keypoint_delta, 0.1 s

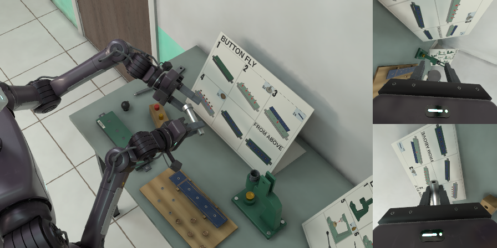R 39 1189 866, 73 37 57, -43 90 -3, 19. L 24 1185 945, 80 36 -48, 42 -91 2, 50. Base. Camera 1388, 0 80 59, 100 0 0

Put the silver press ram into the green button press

R499499499492517500508482502 L481489483512507529511507528
